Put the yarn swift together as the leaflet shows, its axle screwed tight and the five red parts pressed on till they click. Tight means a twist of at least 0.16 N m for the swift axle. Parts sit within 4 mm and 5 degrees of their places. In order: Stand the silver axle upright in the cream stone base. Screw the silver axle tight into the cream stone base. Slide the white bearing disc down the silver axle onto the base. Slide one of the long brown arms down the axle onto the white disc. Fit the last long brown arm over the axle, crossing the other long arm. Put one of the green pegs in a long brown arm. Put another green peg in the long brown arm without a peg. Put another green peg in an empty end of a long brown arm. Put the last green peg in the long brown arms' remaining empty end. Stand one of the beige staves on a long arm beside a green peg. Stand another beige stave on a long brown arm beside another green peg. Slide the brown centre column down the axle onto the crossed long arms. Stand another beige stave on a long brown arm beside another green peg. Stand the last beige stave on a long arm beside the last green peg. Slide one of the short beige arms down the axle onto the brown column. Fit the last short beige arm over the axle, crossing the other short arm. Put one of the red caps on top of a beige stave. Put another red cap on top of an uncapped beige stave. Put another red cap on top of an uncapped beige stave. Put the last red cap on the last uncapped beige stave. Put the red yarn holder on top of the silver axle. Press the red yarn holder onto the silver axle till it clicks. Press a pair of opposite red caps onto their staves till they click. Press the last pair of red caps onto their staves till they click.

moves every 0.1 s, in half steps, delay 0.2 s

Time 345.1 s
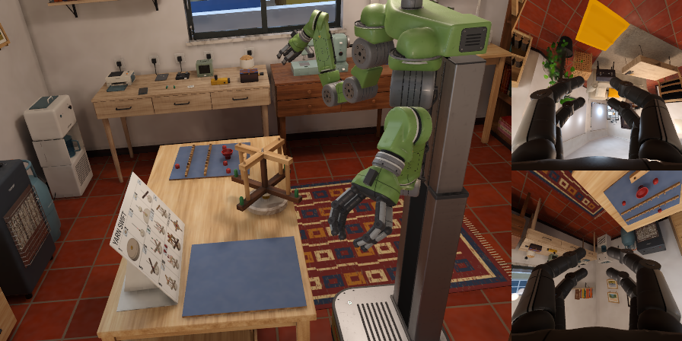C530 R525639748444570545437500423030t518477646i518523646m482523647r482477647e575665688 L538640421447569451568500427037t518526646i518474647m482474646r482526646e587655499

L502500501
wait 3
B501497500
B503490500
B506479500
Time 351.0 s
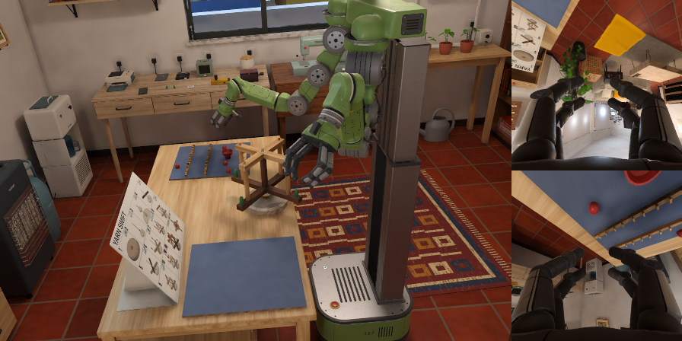C530 R440720759456584531441500419035t518474646i518526646m482526647r482474647e538684716 L518641482448569451568500427037t518526646i518474647m482474646r482526646e567658563

R500558503e505552486 L503556507e501552486
R500556503e505552486 L503554507e501550486
R500552503e504550488 L504548505e500546483
R500548503e504548488 L502546504e498544482
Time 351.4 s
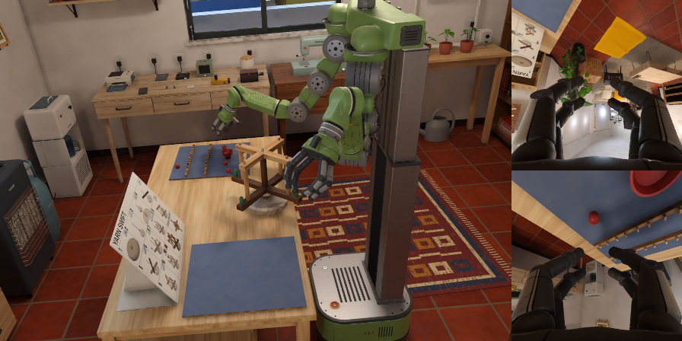C530 R440731759456584531441500419035t518474646i518526646m482526647r482474647e538694716 L518652482448569451568500427037t518526646i518474647m482474646r482526646e567668564

R500542503e504548488 L502538504e498540479
R500528503e501542488 L502526504e496530478
hold
hold
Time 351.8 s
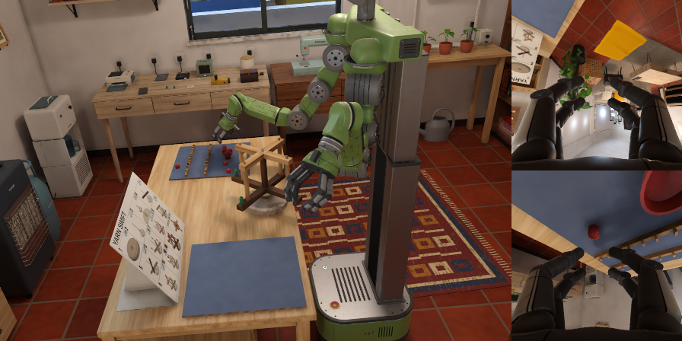C530 R440740759456584531441500419035t518474646i518526646m482526647r482474647e538703716 L518661482448569451568500427037t518526646i518474647m482474646r482526646e567677563

R500502503
hold
hold
R501514506
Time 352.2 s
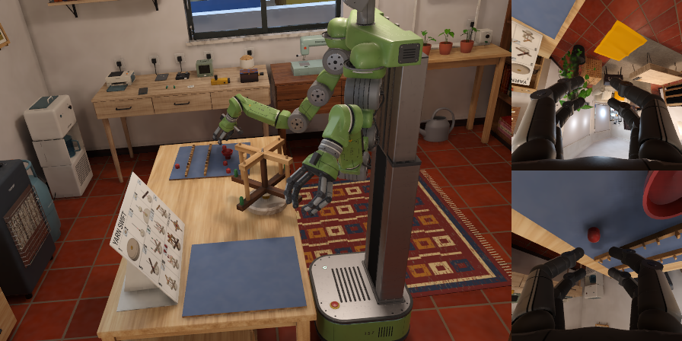C530 R440740759456584531441500419035t518474646i518526646m482526647r482474647e538703716 L518661482448569451568500427037t518526646i518474647m482474646r482526646e567677563

R501524508
R501532508
R503534507
R502532504
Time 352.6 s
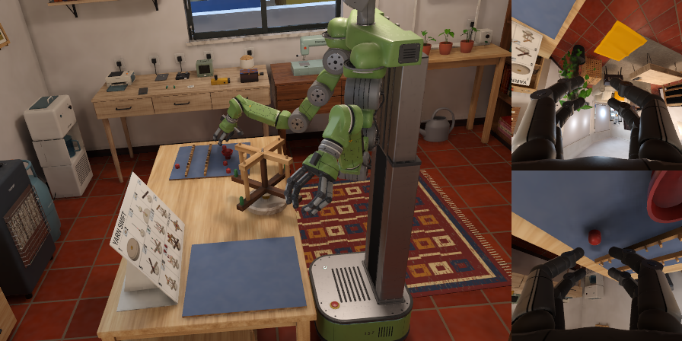C530 R440744760456584531441500419035t518474646i518526646m482526647r482474647e538703716 L518661482448569451568500427037t518526646i518474647m482474646r482526646e567677563

R500526503
R500516503
R500508503
hold
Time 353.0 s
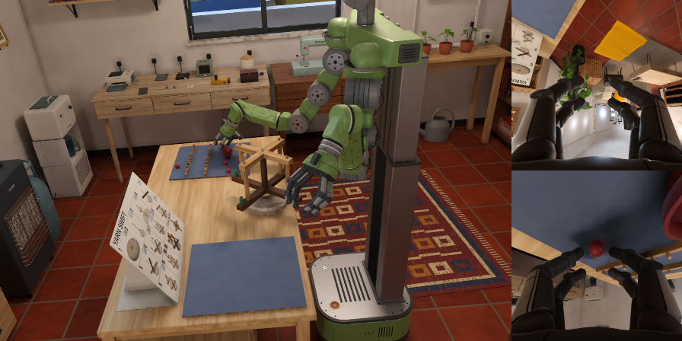C530 R440748760456584531441500419035t518474646i518526646m482526647r482474647e539704716 L518661482448569451568500427037t518526646i518474647m482474646r482526646e567677563

hold
Rt500502500i500498500m500497500r500503500
Rt500508500i500492500m500492500r500508500
Rt500511500i500489500m500488500r500512500
Rt500508500i500492500m500492500r500507500
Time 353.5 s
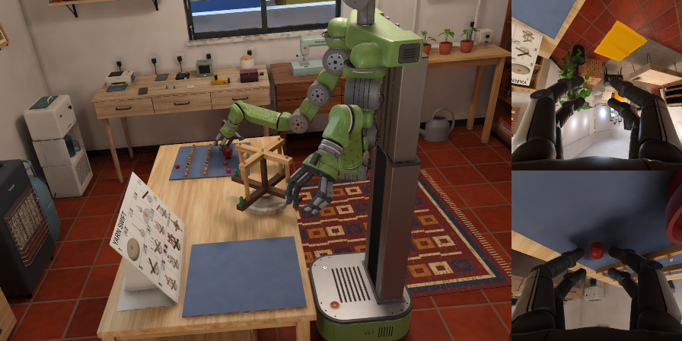C530 R440748760456584531441500419026t518479646i518521646m482521647r482479647e539704716 L518661482448569451568500427037t518526646i518474647m482474646r482526646e567677563

Rt500503499i500495499m500494498r500506498
Rt500506497i500490496m500491496r500509496
Rt500507497i500489496m500491496r500510496
Rt500508497i500489496m500492497r500508497
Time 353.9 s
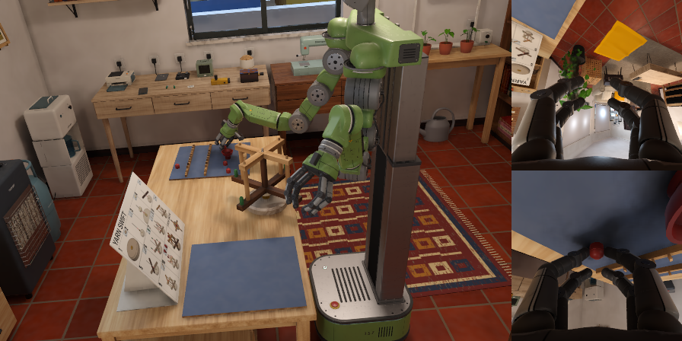C530 R440748760456584531441500419018t518484646i518517646m482511644r482489644e539704716 L518661482448569451568500427037t518526646i518474647m482474646r482526646e567677563

Rm500496499r500504499
Ri500489496
hold
R500502503
R499490502
R499476502
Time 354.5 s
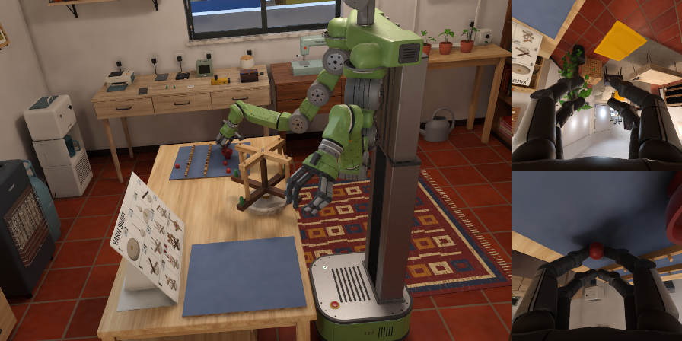C530 R440748760456584531441500419017t518484646i518517646m482507643r482493643e539704716 L518661482448569451568500427037t518526646i518474647m482474646r482526646e567677563

R500468503
R499468504
R499480504
R500494503
